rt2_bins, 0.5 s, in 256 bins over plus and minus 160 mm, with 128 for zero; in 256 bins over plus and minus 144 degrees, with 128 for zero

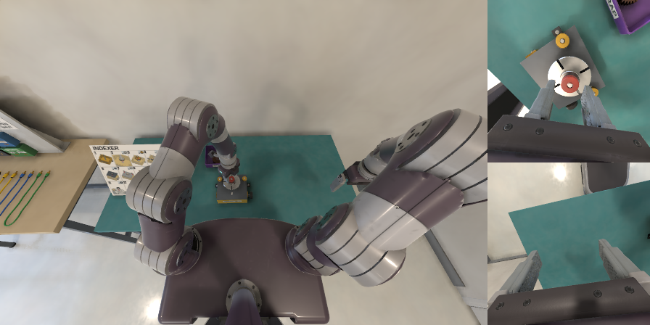R 267 -393 305, 0 0 -100, 0 100 0, 94. L 395 64 156, 1 0 -100, 76 -65 0, 44. Base. Head 0 57. Camera 12 -2 873, 54 0 -84, 0 -100 0

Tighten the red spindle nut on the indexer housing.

0 128 128 128 128 128 128 0 111 176 183 128 128 161 65 128 128 128 128 128
